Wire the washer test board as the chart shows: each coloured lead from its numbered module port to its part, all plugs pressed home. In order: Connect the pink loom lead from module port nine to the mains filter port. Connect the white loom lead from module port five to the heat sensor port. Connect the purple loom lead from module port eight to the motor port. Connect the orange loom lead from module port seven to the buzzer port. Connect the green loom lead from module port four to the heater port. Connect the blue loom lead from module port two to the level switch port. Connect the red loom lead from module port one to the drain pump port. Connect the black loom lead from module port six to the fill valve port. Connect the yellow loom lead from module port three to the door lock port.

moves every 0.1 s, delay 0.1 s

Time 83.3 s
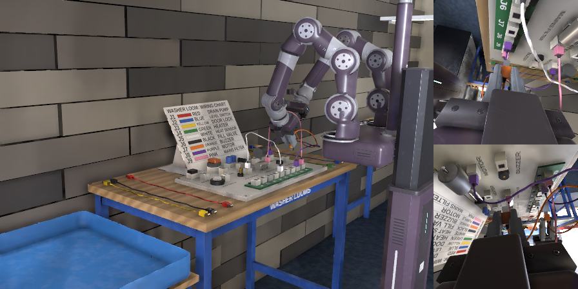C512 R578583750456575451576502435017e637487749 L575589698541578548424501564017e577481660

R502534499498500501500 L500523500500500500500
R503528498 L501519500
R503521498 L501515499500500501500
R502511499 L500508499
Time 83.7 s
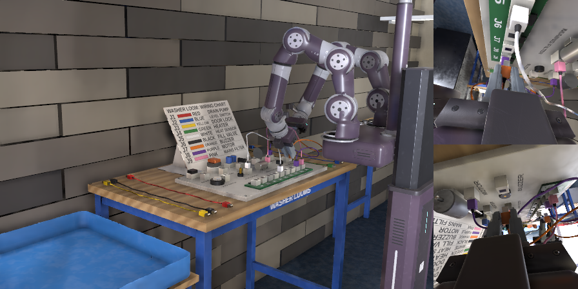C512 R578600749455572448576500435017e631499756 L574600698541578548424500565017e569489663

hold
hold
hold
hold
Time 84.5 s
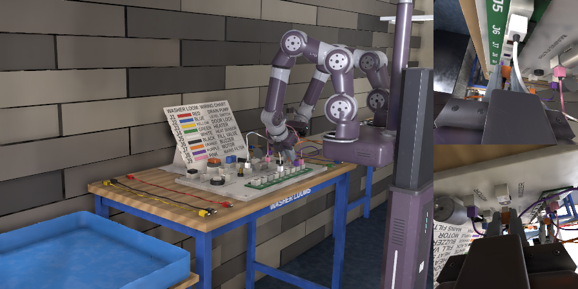C512 R578601749455573448576500435017e630500756 L574601698540578548424500565017e568490663

hold
hold
hold
hold
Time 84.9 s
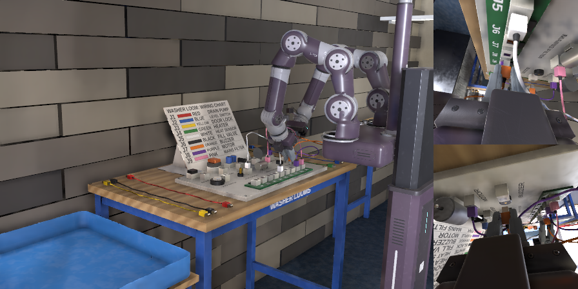C512 R579601750455573448576500435017e630500756 L574601698540578548424500565017e568490663

R501501500 L501501500
R500505501499499500500 L501505500
R500509501 L500508499
R501512500 L500510499
R501513499 L501511499
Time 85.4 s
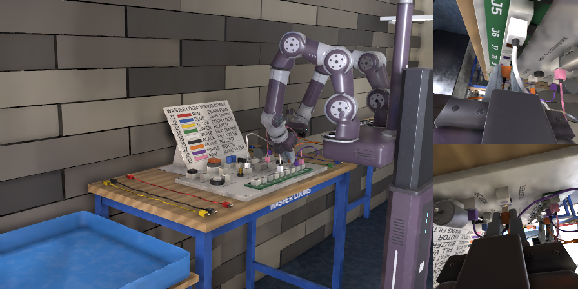C512 R578604750456572447576499436017e629503758 L574604698541578548424500565017e566493664

R501512499 L501511499
R501512499 L500509500
R501510499 L500505500
R501506499 L500503500
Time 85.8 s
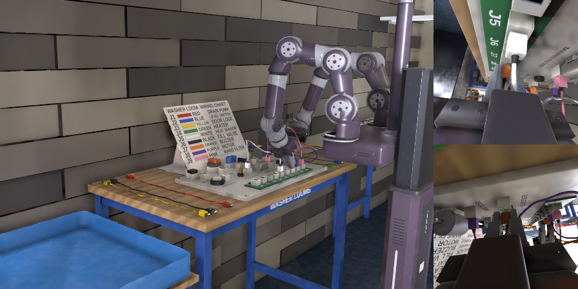C512 R578609750455571447576500435017e628506760 L574608698541577548424500565017e564496665

L500503500
L500503500
hold
hold
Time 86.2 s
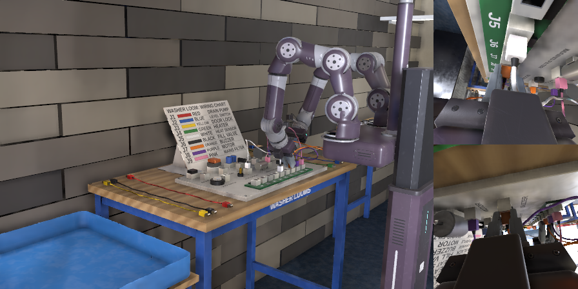C512 R578609750455571447576500435017e628506760 L574608698541577548424500565017e564496665

hold
hold
hold
hold
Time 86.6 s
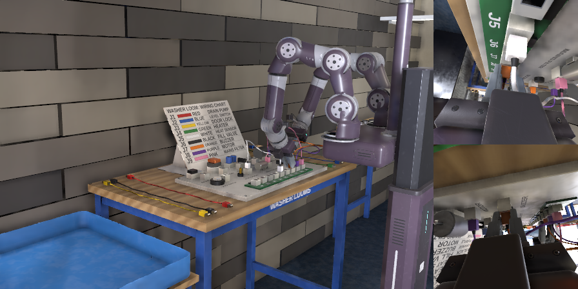C512 R578609750455571447576500435017e628506760 L574608698541577548424500565017e564496665

hold
hold
hold
R501501500
R501498500501500499514
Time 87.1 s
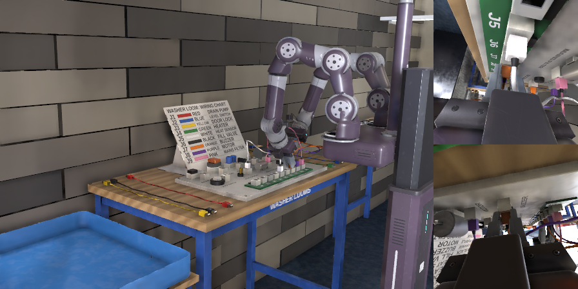C512 R578609750455571447576500435017e628506759 L574608698541577548424500565017e564496665

R501497500501500499505
hold
R501497499 L500502500499500501500
R500495499
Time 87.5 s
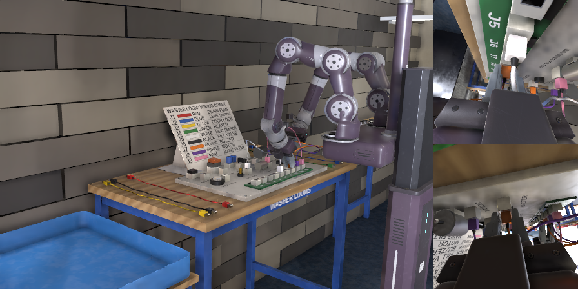C512 R578608750455572447576500435022e628505759 L574608698541577548424500565017e564496665

hold
hold
hold
R501499500500500500478
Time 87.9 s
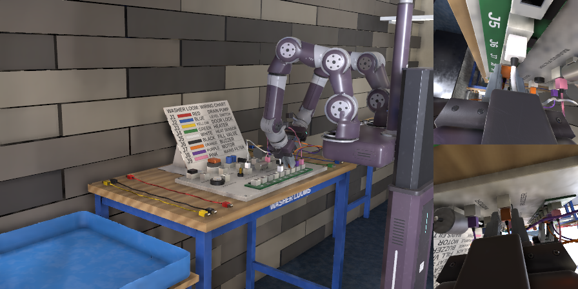C512 R578607750456572447576500435022e628504759 L574608698541578548424500565017e564496665

hold
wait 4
R500501500
R500505500
R501508500
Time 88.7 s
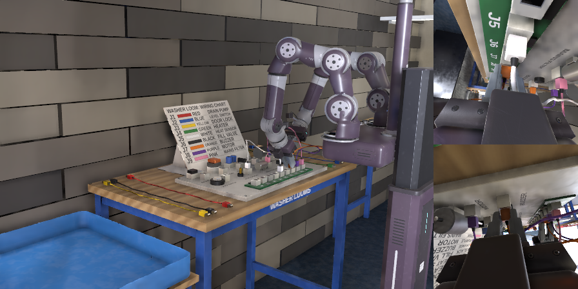C512 R578607750456572447576500435017e628504759 L574608698541578548424500565017e564496665

R501508500
hold
hold
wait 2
L500503500
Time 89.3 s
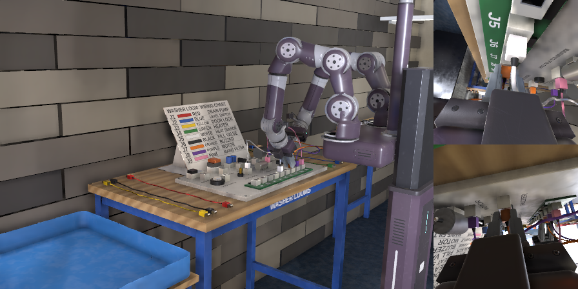C512 R578607750454571446576500435017e628506759 L574608698541578548424500565017e564496665

L500504500
hold
hold
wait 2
R501503499 L500502500e505501500
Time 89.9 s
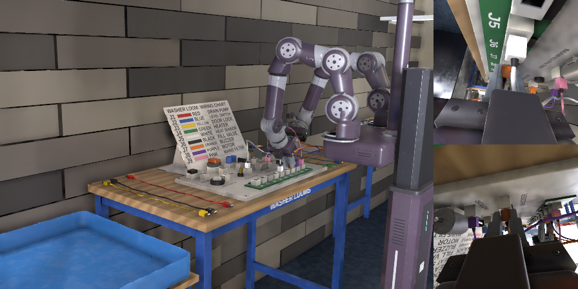C512 R578607750454571446576500435017e628506759 L574608698541577548424500565017e564496665

R501499499501500498515 L500500500499500501514e507500499
R501499499501500499509e499498498 L500500500499500501509e505500500
hold
hold
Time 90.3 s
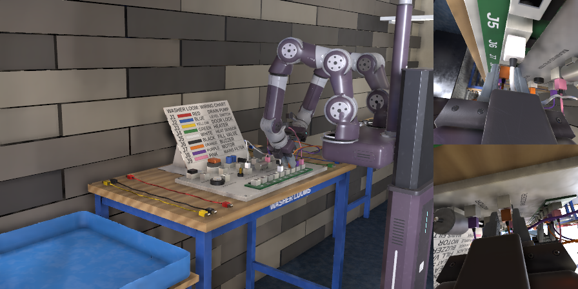C512 R578607750455572447576500435026e628505759 L574608698541578547424500565026e566496664

R502497500 L501497498
R505487505501500499500 L498486495
R507475509503500499500 L495473492
R507463509504500499500 L496461492
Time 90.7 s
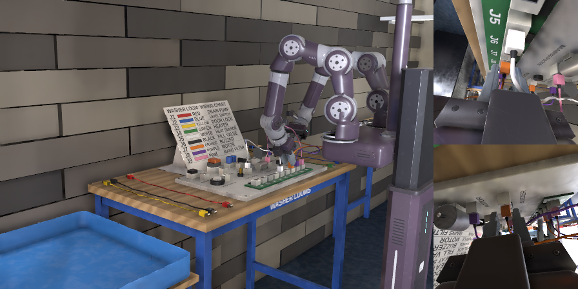C512 R579603752456573448576500435026e630503758 L573604697540578548424500565026e567494663

R505454508505501500506 L498452494500500500506
R502450505507501500500 L499446497
R499448502508500500500 L500444499500499499500
R498446502512495501500e512483485 L500445502497492499500e541469489
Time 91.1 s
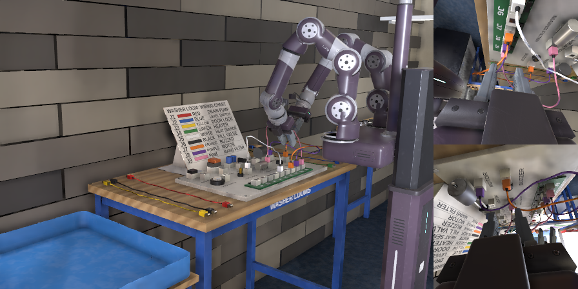C512 R581581755455578457575507434032e641484748 L572580695539579548423499564032e585476656

R500446505517489503500 L502448506495486499500
R502447512522487504500 L512455515493488497500
R504451521523487504500 L525464524492493493500
R505464530522486503500 L531477531490497488500
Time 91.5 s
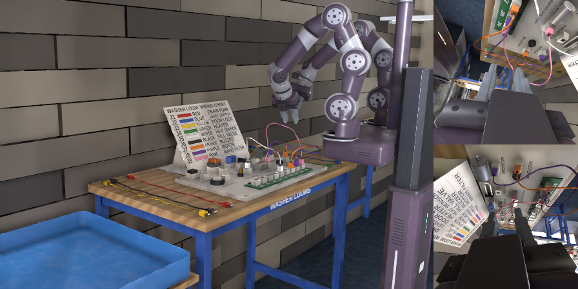C512 R581561758457586472583525451032e649476738 L575562700533582546414506550032e600468652

R507478537521486501500 L533491534486499484500
R508487542520485500500 L533500535483499484500
R508491544519484499500 L534503534481498485500
R509494544518483498500 L534504534480497488500
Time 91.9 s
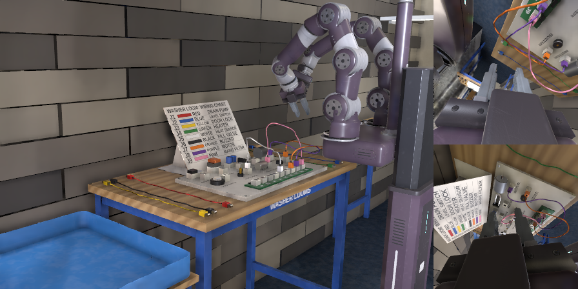C512 R585551777461592492591538484032e653472736 L591559716551583524417539541032e597468661

R508496544518483497500e493499515 L533504535480495491500e492506522
R507498543517483497500 L533505534480494494500
R506499541516483497500 L532507531479493496500
R504500543515483497500 L532510531479491498500
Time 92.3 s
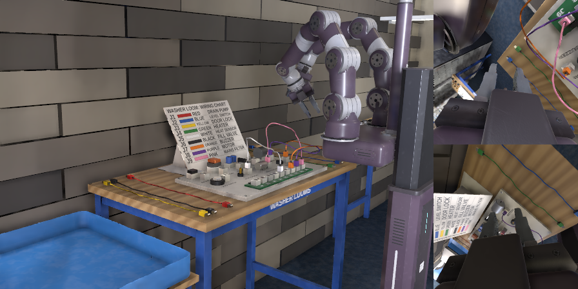C512 R588550794465594504593535514032e651473741 L604561729556582505419554522032e595472673

R502502543514482497540 L531513530479489500500
R499505542513482497540 L529520527477487502500
R494508539512482497540 L527527522476485504500
R486515534512482497500 L523535514474483505500
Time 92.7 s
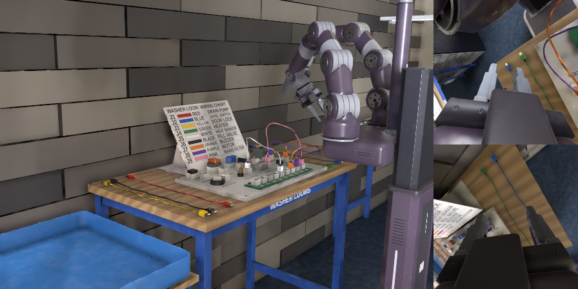C512 R588552812467594512586525544072e647477750 L617569741555582485417554489032e597481692

R480521529513482499500 L518542507472481507500
R476524524515483501500 L513545503471479509500
R473524520518483502500 L510545503472478511500
R473522516519483503500 L508542500473478513500
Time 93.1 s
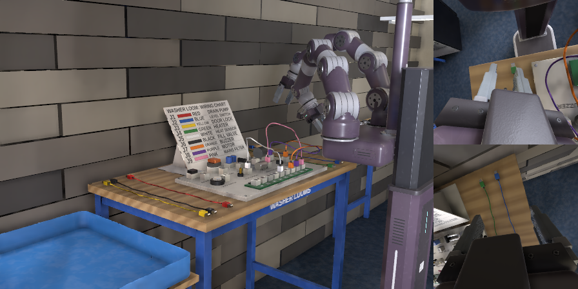C512 R578562827463590524569509572086e638487761 L624589745551578464423524441032e600501713

R477519513517485503500 L505537498476479513500
R481516509511490502500 L502531498485486509500
R485514506 L501525499
R491508503 L500514499
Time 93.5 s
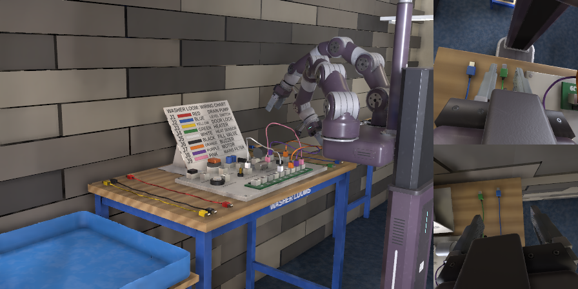C512 R570569831457585531557499582086e635492763 L625602745549575456435498424032e601512719

L500504499
hold
hold
Le498498505
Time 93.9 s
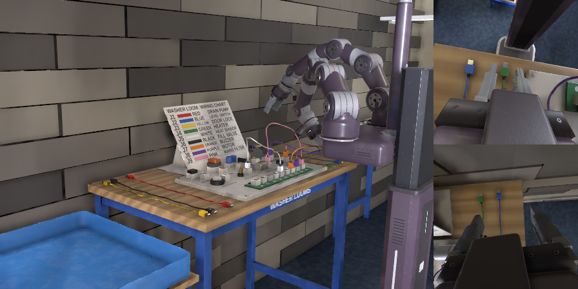C512 R569571832457584532557498582086e633494764 L626604745549575456435499424032e601514720

hold
hold
R500499497
R500499497
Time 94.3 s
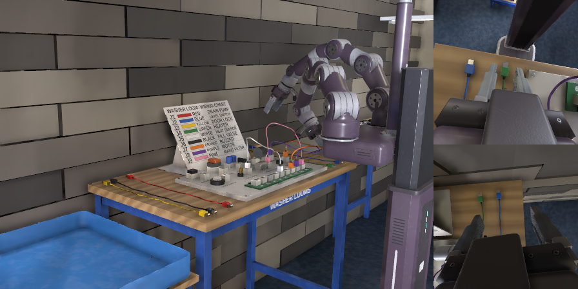C512 R568571832457585532557498582086e633494764 L625604745549575456435499424032e601514720

hold
hold
L500508496497498496503
L501517493494496491500
L501519493494496489496
